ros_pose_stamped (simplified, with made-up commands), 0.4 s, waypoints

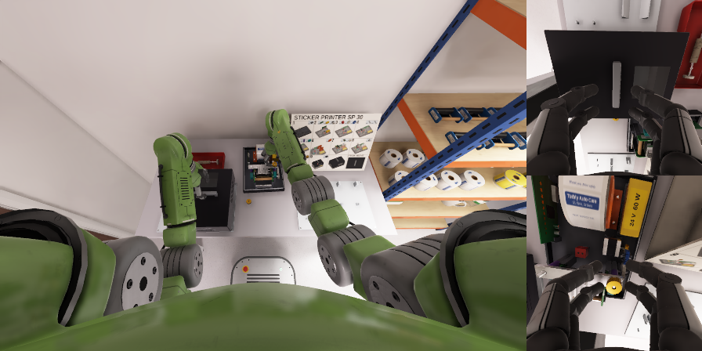R 594 -51 115, 0 0 -100, 25 -97 0, 32, tips 18 -24 147, 18 24 147, -18 24 147, -18 -24 146. L 409 253 187, 0 0 -100, 100 0 0, 46, tips 18 31 147, 18 -31 147, -18 -31 146, -18 31 147. Base. Head 0 60. Camera 100 1 827, 50 0 -87, 0 -100 0
right_pose: {position: {x: 0.5943, y: -0.0511, z: 0.1152}, orientation: {x: -0.992, y: -0.124, z: -0.001, w: 0.001}}
right_gripper: {position: 0.0321}
right_thumb: {thumb_x: 0.0184, thumb_y: -0.0239, thumb_z: 0.1466}
right_index: {index_x: 0.0184, index_y: 0.0243, index_z: 0.1466}
right_middle: {middle_x: -0.0184, middle_y: 0.0236, middle_z: 0.1467}
right_ring: {ring_x: -0.0184, ring_y: -0.0240, ring_z: 0.1462}
left_pose: {position: {x: 0.4086, y: 0.2529, z: 0.1875}, orientation: {x: 0.706, y: 0.709, z: 0.001, w: 0.001}}
left_gripper: {position: 0.0460}
left_thumb: {thumb_x: 0.0185, thumb_y: 0.0310, thumb_z: 0.1466}
left_index: {index_x: 0.0184, index_y: -0.0311, index_z: 0.1466}
left_middle: {middle_x: -0.0184, middle_y: -0.0313, middle_z: 0.1464}
left_ring: {ring_x: -0.0184, ring_y: 0.0312, ring_z: 0.1466}
base: {forward: 0.0000, left: 0.0000, turn_left: 0.000}
head: {pan: 0.002, tilt: 1.048}

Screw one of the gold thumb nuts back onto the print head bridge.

right_pose: {position: {x: 0.5901, y: -0.0435, z: 0.1158}, orientation: {x: -0.939, y: -0.344, z: 0.001, w: 0.000}}
right_gripper: {position: 0.0317}
right_middle: {middle_x: -0.0184, middle_y: 0.0235, middle_z: 0.1468}
right_ring: {ring_x: -0.0184, ring_y: -0.0241, ring_z: 0.1461}
left_pose: {position: {x: 0.4086, y: 0.2528, z: 0.1875}, orientation: {x: 0.706, y: 0.709, z: 0.001, w: 0.001}}
left_gripper: {position: 0.0463}
left_thumb: {thumb_x: 0.0185, thumb_y: 0.0303, thumb_z: 0.1465}
left_index: {index_x: 0.0184, index_y: -0.0306, index_z: 0.1460}
left_middle: {middle_x: -0.0184, middle_y: -0.0316, middle_z: 0.1464}
left_ring: {ring_x: -0.0184, ring_y: 0.0316, ring_z: 0.1465}
base: {forward: -0.0001, left: 0.0001, turn_left: 0.000}
